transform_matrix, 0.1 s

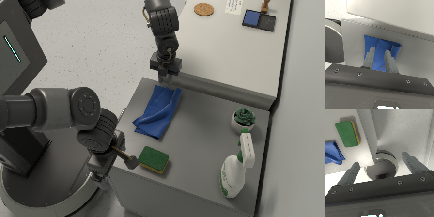R 511 -96 178, 0 0 -100, 0 -100 0, 110. L 518 334 70, 0 -1 -100, 100 0 0, 26. Camera 740 -319 886, -19 53 -83, 94 34 0
right matrix: 1.000 0.000 0.000 0.511 0.000 -1.000 0.000 -0.096 0.000 0.000 -1.000 0.178; gripper: 0.110
left matrix: 0.004 1.000 -0.001 0.518 1.000 -0.004 -0.008 0.334 -0.008 -0.001 -1.000 0.070; gripper: 0.026

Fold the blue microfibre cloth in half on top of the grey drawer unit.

right matrix: 1.000 -0.001 0.000 0.511 -0.001 -1.000 0.000 -0.096 0.000 0.000 -1.000 0.178
left matrix: 0.003 1.000 0.000 0.521 1.000 -0.003 -0.004 0.352 -0.004 0.000 -1.000 0.064; gripper: 0.027
